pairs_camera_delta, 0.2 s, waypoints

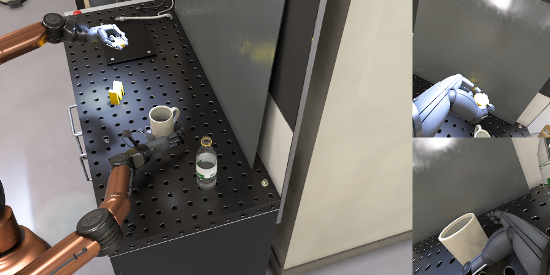R -151 -30 1633, 0 -60 80, 100 0 0, 81, tips 12 -31 89, 18 110 90, 3 111 91, -11 111 88. L -254 -285 1485, 76 62 -17, -60 60 -53, 9, tips 13 -22 103, 14 -46 104, 5 -39 52, -8 -37 46. Camera 1260, 0 -66 -75

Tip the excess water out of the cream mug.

R: position x=+0 y=-11 z=+12 rotation rx=+0.0 ry=+0.1 rz=+0.1 thumb thumb_x=+0 thumb_y=+0 thumb_z=+0 index index_x=+0 index_y=+0 index_z=+0 middle middle_x=+0 middle_y=+0 middle_z=+0 ring ring_x=+0 ring_y=+0 ring_z=+0 | L: position x=+0 y=+0 z=-1 grip=-8 thumb thumb_x=+1 thumb_y=-28 thumb_z=-12 index index_x=+4 index_y=+18 index_z=-9 middle middle_x=+0 middle_y=+1 middle_z=+1 ring ring_x=+0 ring_y=+0 ring_z=+0
